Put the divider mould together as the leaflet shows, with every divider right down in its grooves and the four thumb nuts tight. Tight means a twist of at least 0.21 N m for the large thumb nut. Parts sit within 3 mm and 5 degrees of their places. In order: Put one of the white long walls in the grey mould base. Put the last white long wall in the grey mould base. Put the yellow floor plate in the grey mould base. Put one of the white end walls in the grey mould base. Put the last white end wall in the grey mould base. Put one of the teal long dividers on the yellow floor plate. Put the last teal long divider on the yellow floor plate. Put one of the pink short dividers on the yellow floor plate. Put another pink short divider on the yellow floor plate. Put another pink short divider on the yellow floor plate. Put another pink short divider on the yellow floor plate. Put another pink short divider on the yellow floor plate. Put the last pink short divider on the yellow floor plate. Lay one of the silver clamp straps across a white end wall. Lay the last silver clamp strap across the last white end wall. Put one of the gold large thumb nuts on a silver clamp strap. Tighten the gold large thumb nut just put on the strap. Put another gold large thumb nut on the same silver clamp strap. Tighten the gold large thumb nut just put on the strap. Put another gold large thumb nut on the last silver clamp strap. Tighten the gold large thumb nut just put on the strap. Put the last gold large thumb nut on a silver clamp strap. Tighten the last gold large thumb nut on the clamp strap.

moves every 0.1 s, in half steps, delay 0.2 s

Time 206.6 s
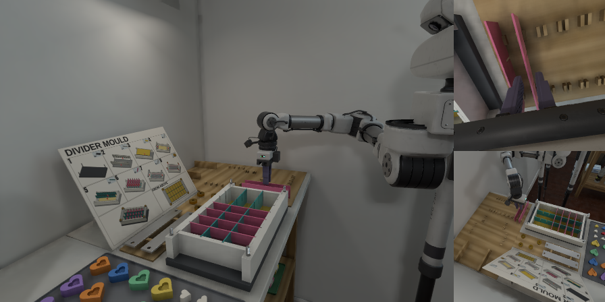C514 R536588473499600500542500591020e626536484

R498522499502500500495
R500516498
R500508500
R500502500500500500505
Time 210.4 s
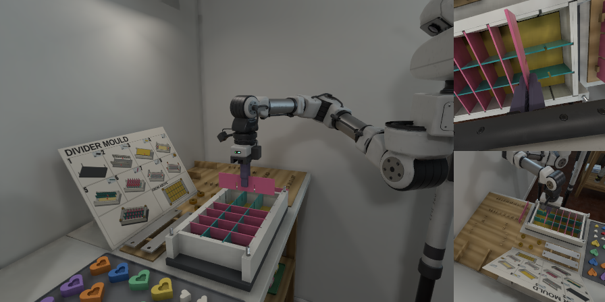C514 R512570425500600500542500591002e586517476

R501522498
R500520500
R500516500
hold
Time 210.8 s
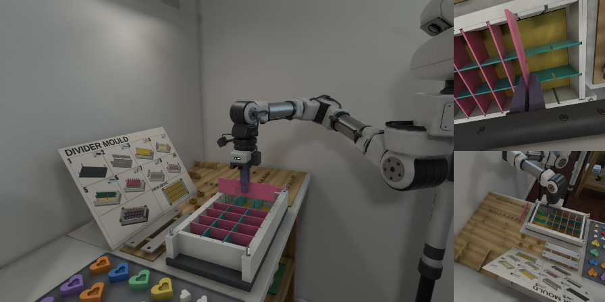C514 R512574424500600500542500591002e586519477

hold
hold
R500504502
R499508502
R499510502
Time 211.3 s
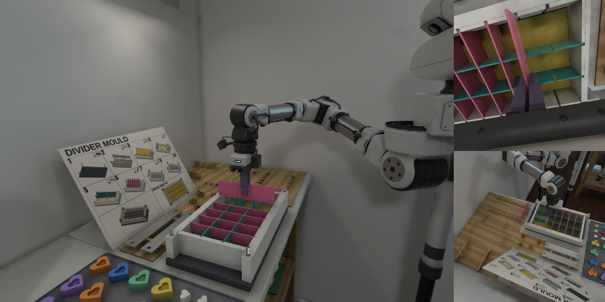C514 R512576424500600500541500591002e586520477

R500508502502500501500
R500506502
R500504502
R498506500
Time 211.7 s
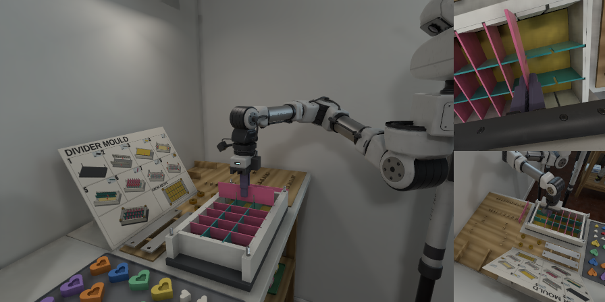C514 R512577425499600501541499591002e586520477

R498506500
R500504500
hold
hold
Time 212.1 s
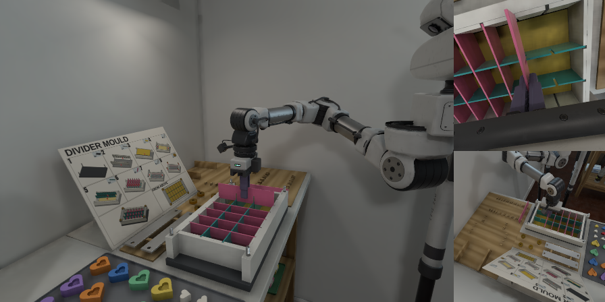C514 R512578425499600501541499591002e585521477

hold
R500508500
R500516500
R500520498
R500520498
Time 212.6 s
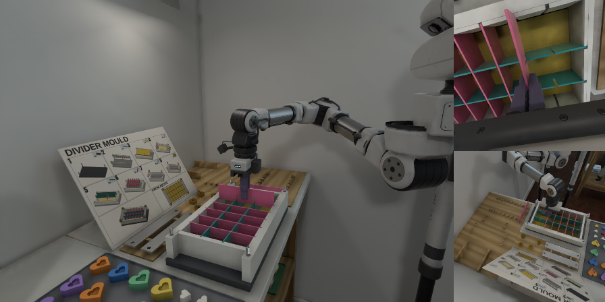C514 R512580425499600501541499591002e585521478

R502516500498500499500
R502510500
R500506500500500500500
R498506500
